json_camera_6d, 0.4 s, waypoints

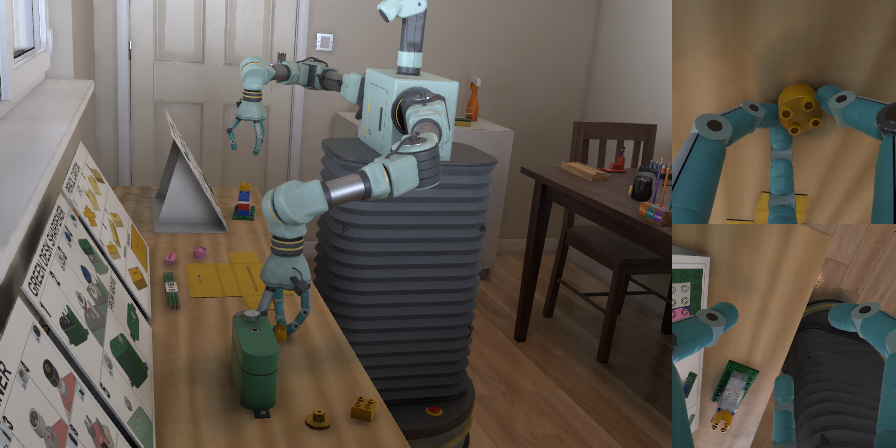R -275 -245 2282, -10 94 32, 99 8 6, 76, tips 0 -46 147, 39 23 146, -40 23 147. L -100 194 1346, -7 96 28, -62 18 -76, 19, tips 0 35 147, 7 -6 145, -5 -6 146. Base. Camera 598, 7 -95 -29
{"right": {"position": [-0.275, -0.245, 2.282], "rotation": [-0.028, -0.322, 0.946, 0.995, 0.085, 0.058], "gripper": 0.076, "thumb": [0.000, -0.046, 0.147], "index": [0.039, 0.023, 0.146], "middle": [-0.040, 0.023, 0.147]}, "left": {"position": [-0.100, 0.194, 1.346], "rotation": [0.779, 0.230, -0.584, -0.624, 0.180, -0.761], "gripper": 0.019, "thumb": [0.000, 0.035, 0.147], "index": [0.007, -0.006, 0.145], "middle": [-0.005, -0.006, 0.146]}, "base": [0.000, 0.000, 0.000]}

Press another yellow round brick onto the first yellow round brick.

{"right": {"position": [-0.275, -0.245, 2.282], "rotation": [-0.034, -0.322, 0.946, 0.996, 0.072, 0.060], "gripper": 0.077, "thumb": [0.000, -0.047, 0.146], "index": [0.039, 0.023, 0.146], "middle": [-0.039, 0.023, 0.147]}, "left": {"position": [-0.100, 0.190, 1.345], "rotation": [0.778, 0.230, -0.584, -0.624, 0.180, -0.760], "gripper": 0.004, "thumb": [0.000, 0.019, 0.142], "index": [-0.005, 0.004, 0.137], "middle": [0.007, 0.005, 0.137]}, "base": [0.000, 0.001, 0.000]}
